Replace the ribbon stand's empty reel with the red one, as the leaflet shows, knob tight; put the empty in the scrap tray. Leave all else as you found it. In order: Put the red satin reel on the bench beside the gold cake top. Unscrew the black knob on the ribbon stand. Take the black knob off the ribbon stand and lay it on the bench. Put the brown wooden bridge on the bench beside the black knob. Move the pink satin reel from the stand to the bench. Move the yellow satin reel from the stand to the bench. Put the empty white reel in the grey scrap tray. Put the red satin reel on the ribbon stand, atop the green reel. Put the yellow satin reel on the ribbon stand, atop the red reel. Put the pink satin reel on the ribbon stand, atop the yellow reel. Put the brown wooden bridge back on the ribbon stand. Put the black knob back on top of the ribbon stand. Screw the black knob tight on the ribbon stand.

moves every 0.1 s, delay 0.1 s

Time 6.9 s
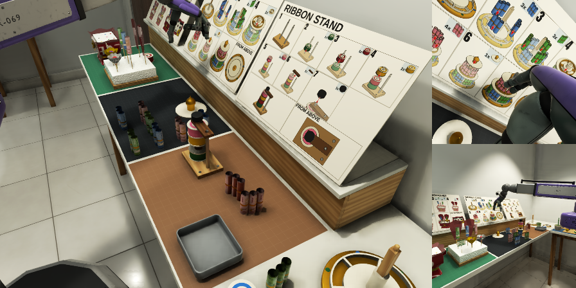C538 R481589503500600500594500535093t515490622i524603619m506605623r491532578l481532571e441541470

B500503500
B499510500
B497520500
B496530500
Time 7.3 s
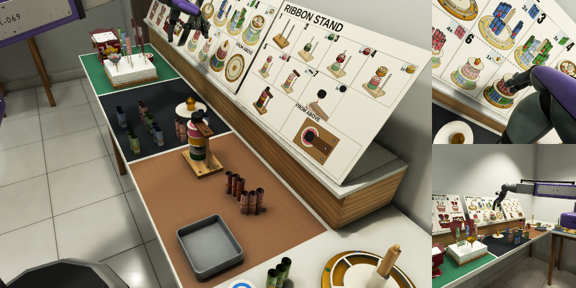C538 R480589505500600500594500535093t515490622i524603619m506605623r491532578l481532571e440541472

B495539500
B494547500
B494553500
B493558500
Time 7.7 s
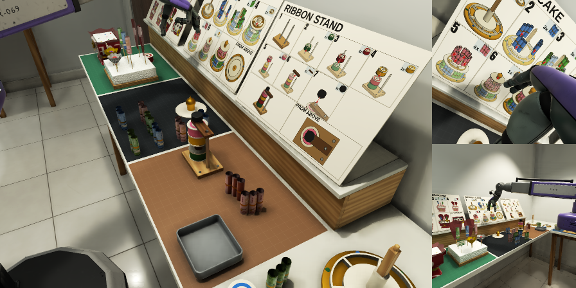C538 R472589521500600500594500535093t515490622i524603619m506605623r491532578l481532571e433541486

R499499499 B492561500
B492563500
B492564500
B493562500
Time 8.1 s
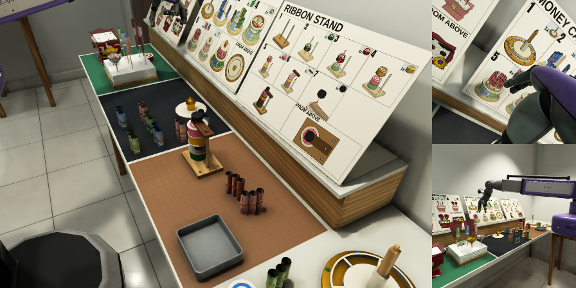C538 R460589545500600500594500535093t515490622i524603619m506605623r491532578l481532571e421541509

B493558499
B494554499
B494547500
B495538500
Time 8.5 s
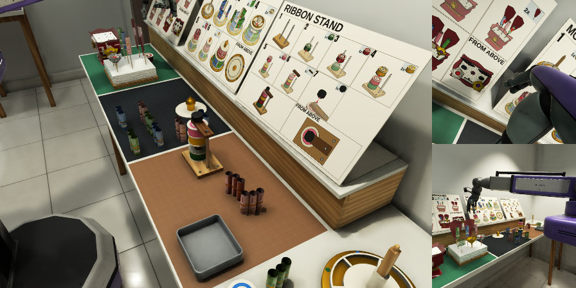C538 R449589566500600500594500534093t515490622i524603619m506605623r491532578l481532571e410541531

B496530500
B498521500
B499510500
hold
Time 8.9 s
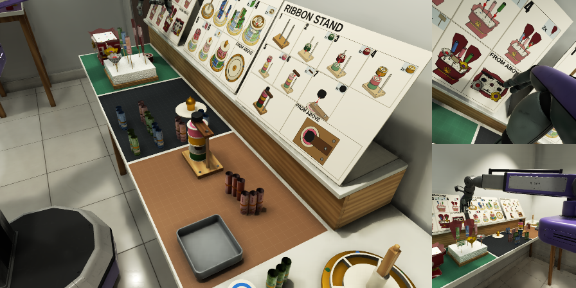C538 R443589577500600500594500534093t515490622i524603619m506605623r491532578l481532571e403541543

hold
hold
hold
hold
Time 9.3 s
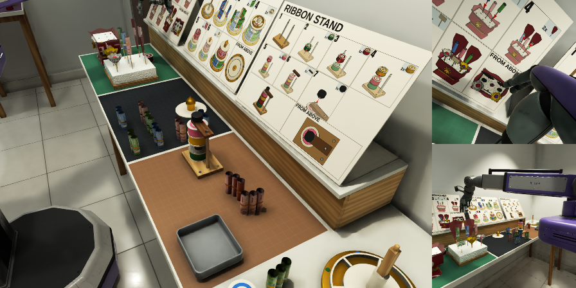C538 R443589576500600500594500534093t515490622i524603619m506605623r491532578l481532571e403541544

hold
R492499508498503500500t500501500m500499500
R484499520497507499500t500504500i500497501m500496500
R474499534495512499500t500508500i500494502m500493500
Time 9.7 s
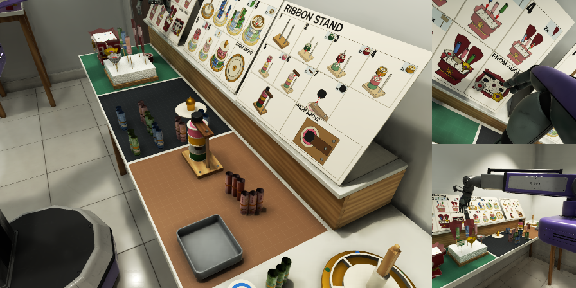C538 R442589579500600498595501532093t515491622i524603619m506605623r491532578l481532571e402541545

R468498542493514499500t500510500i500491503m500490500
R464498547492516499500t500510500i500492502m500490500
R463499548491517499500t500504500i500497501m500495500
R465503546491517499500t500504500i500496501m500496500
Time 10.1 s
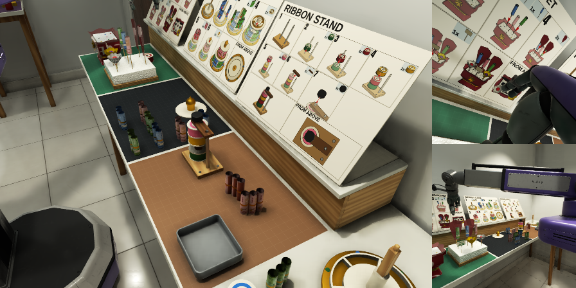C538 R429589595500599489599501512077t515502622i524594622m506594623r491532578l481532571e392540568

R467510544492517499500t500505500i500498500m500497500r500499499
R473525536494513500500t500512500i500494501m500493500r500499497l501500498
R479539527496508500500t500501500i500499500m500499500r500499500l501500500
R488550514498503500500t500497500m500501500
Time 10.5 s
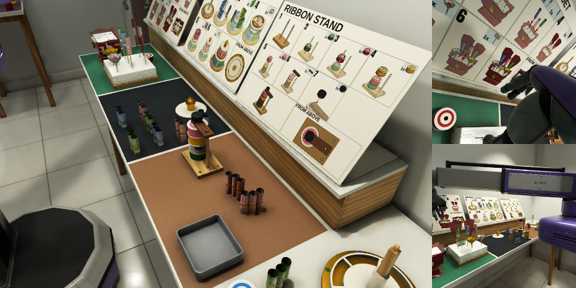C538 R417596612498598479600500491065t515509622i524590623m506588623r491531577l482532570e382545595

R494556506r500500501
R498559501
R499559500
R500554499
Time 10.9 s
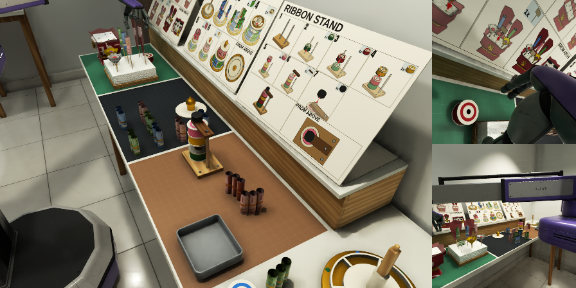C538 R414619615498597478599500490072t515504622i524591622m506590623r491531578l482532570e379564601

R500546498
R500537498
R500528498
R500515498
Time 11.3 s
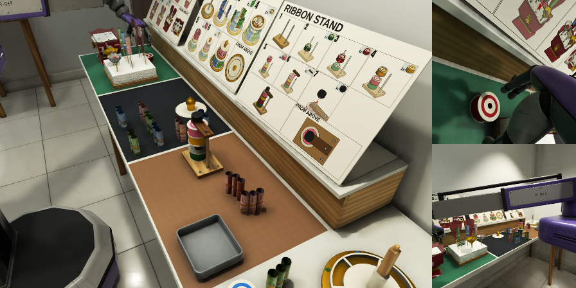C538 R415637614498597478599500490072t515504622i524591622m506590623r491531578l482532570e380581601

hold
R500499499
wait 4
R500497499
hold
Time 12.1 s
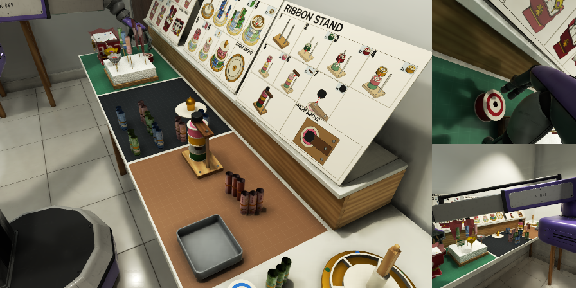C538 R415639614498598478600500490072t515504622i524591622m506590623r491531578l482532570e380585601

hold
hold
R509505495
R517511492
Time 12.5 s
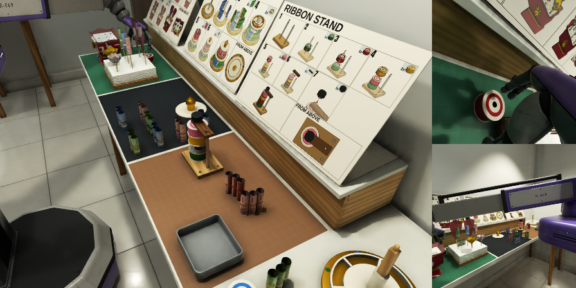C538 R415639614498598478600500490072t515504622i524591622m506590623r491531578l482532570e380584601

R518518492
R513521495500501500500
R506521497
R502517498500500500500
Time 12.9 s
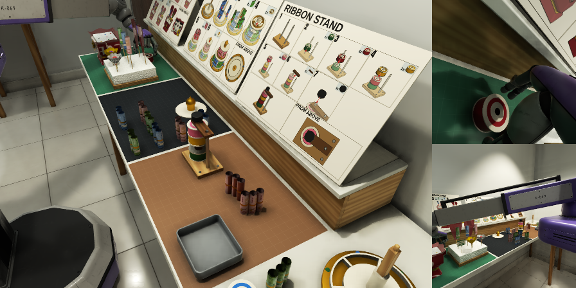C538 R421647612498597478599500489072t515504622i524591622m506591623r491531578l482532570e385590599

R500509499
hold
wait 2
Rt500504500i500493501m500497500
Rt500507500i500491501m500493500
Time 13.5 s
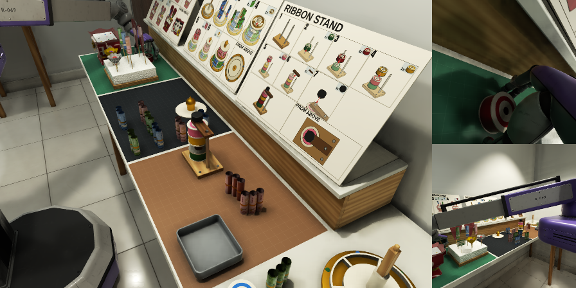C538 R421651612498597478599500490072t515504622i524591622m506591623r491531578l482532570e386594599

Rt500510500m500490500
Rt500503500m500495500
Ri500498500m500496500
Rt500499500
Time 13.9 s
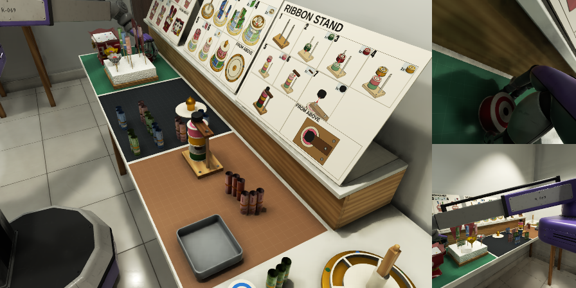C538 R421651612498597478599500490055t515512622i524583623m506582623r491531578l482532570e386594599

Rt500502500
Rt500504500i500499500
Rt500503500i500502500
Rt501517497i499495500m500491498r500500498l501500499
Rt502531492i499487499m500483496r500499496l501499496
Rt503535489i498483498m500480494l502499496
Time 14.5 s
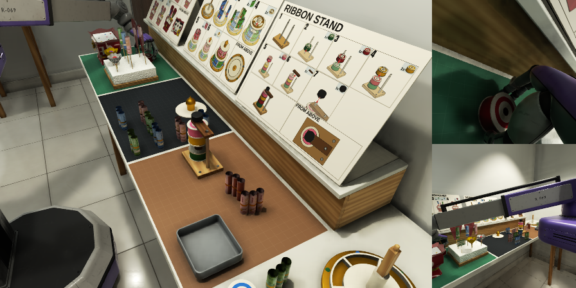C538 R421651612498597478599500490053t515514622i524582623m506581623r492531578l482532570e386594599

Rt502531491i499485499m500482495r500499496l502499496
Rt502527493i499487499m500483496r500499496l502500496
Rt501522495i499490500m500487498r500499496l501500496
Rt501517496i499493500m500490498r500499496l501499496
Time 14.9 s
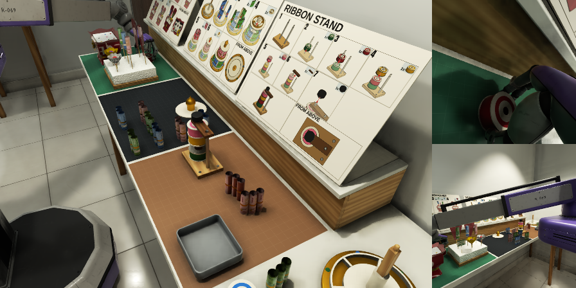C538 R421651612498597478599500490050t516516622i524581623m506579623r492530574l483531565e386594599

Rt500512498i499496500m500492499r500499496l501500496
Rt500508499i499497500m500494499r500499496l501500496
Rt500507499i500498500r500499496
R498495499t500507499m500495499r500500496
R494488501t500508499m500494499
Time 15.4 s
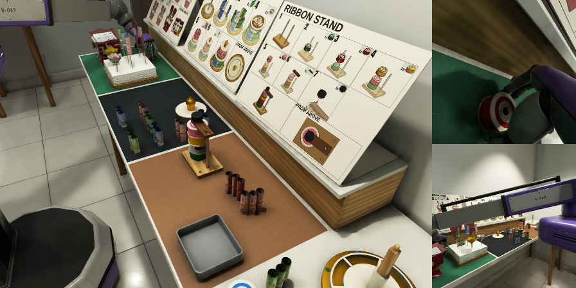C538 R421651612498597478599500490052t515514622i524581623m506580623r492528568l484531559e386594599

R488479503t500510499i499496500m500493499r500500497l500501499
R483471505t500512498m500492498r500500497
R484462505i499495500
R489454504r500501497
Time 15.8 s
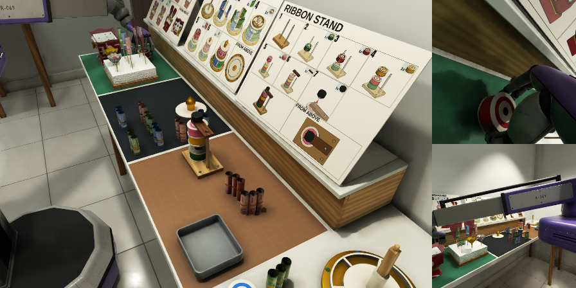C538 R417644613498598478599500490051t515514622i524581623m506580623r492528565l483531557e382588600

R495447502t500513498
R498443500t501514498m500492499
R500441499
R500440499
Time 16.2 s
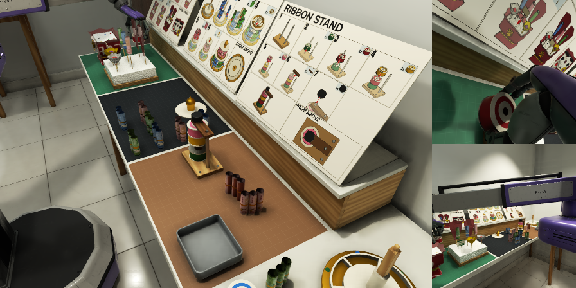C538 R414624615498598478599500490051t515514622i524581623m506579623r492529564l483531556e379571601

R501441498
R501441497
R504444489t500513498m500492498
R509451477
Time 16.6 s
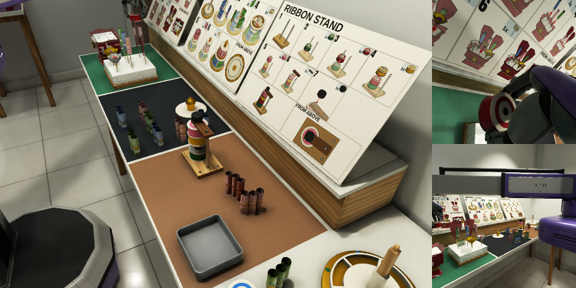C538 R415600614498598478599500490051t515514622i524581623m506579623r492529564l483531556e380550600

R515464463500499500500
R520479453
R522491447500499500500
R524497444499499500500
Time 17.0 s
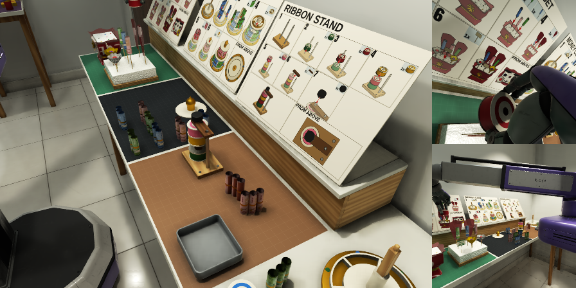C538 R420585602498598479600500491051t515514622i524581623m506579623r492529564l483531556e384538588

R523498444499498500500
R523499444
R522499444500499499500
R523499444500499499500
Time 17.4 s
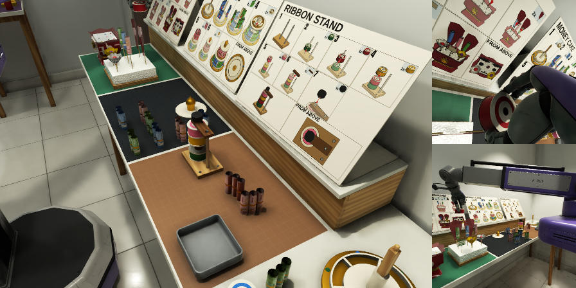C538 R429585580498598478600501493051t515514622i524581623m506579623r492529564l483531556e390537567

R523499444
R523499444499499500500
R522499445499498500500
R523499445
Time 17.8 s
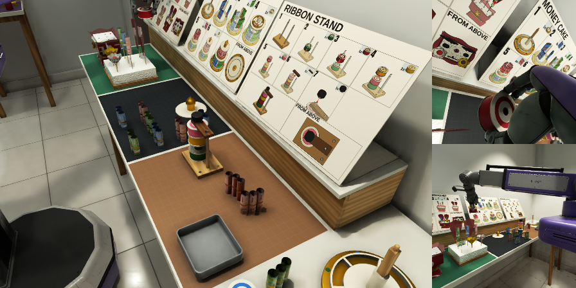C538 R438585558499598478600500494051t515514622i524581623m506579623r492529564l483531556e397538546

R523501445500499500500
R523503446500499499500
R522510447500498499500
R521520451
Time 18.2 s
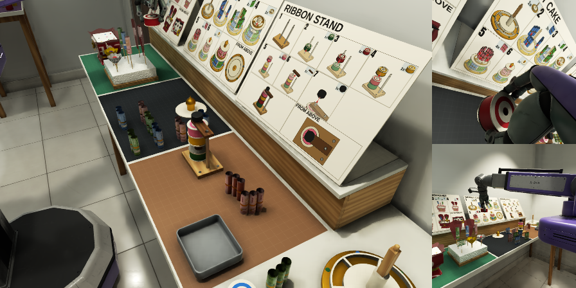C538 R448585536499598478600500497051t515514622i524581623m506579623r492529564l483531556e403539527

R517533460
R512545471
R507553482
R504557491
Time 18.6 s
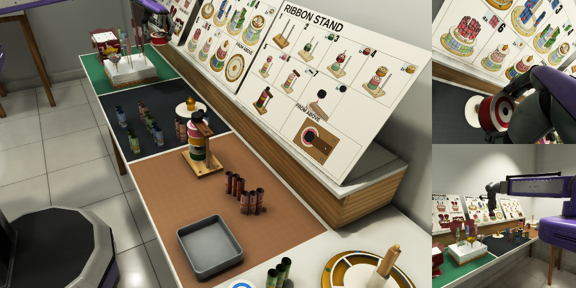C538 R455598520499598478600500498051t515514622i524581623m506579623r492529564l483531556e408549513

R501557497
R499558499
R499558499
R499558499
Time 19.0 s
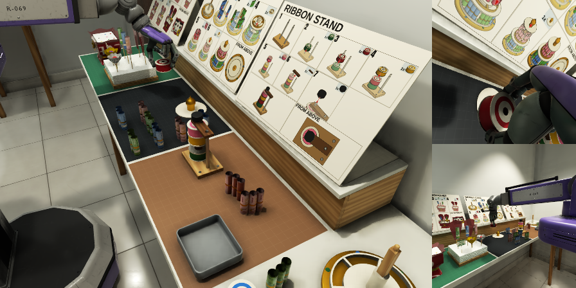C538 R456621518500597478600500498051t515514622i524581623m506579623r492529564l483531556e409568511

R499553500500499500500
R499546500
R500534499
R500524499
